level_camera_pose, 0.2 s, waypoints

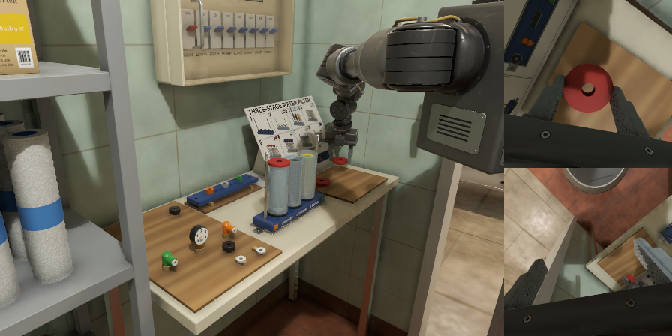R 578 59 967, 0 100 0, -95 0 -31, 110. L 337 424 1290, 9 97 23, 92 1 -39, 57. Base. Camera 481, 0 34 94, 100 -1 0
R644515492500600500405500469110 L584606573509597523592501461057 B500500500

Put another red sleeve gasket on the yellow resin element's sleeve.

L577596565510597523592500461052
